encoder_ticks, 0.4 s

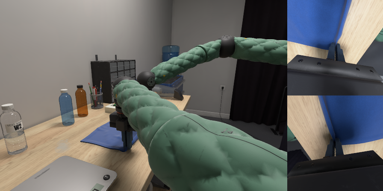R joints 102 19 -116 76 -74 71 -39, 919 -31 19, 0 0 -100, 100 3 0, 6. L joints 81 33 -82 81 82 -92 -41, 913 166 19, -1 0 -100, -100 -2 1, 5. Torso joints 643. Camera 659 604 336, 38 -89 -25, -92 -39 -1
3207,2264,729,2918,1206,2859,1603,6,2972,2427,1116,2975,2982,1005,1580,5,643

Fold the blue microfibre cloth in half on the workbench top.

3222,2251,752,2864,1232,2906,1569,6,3000,2406,1134,2927,2995,972,1553,8,642
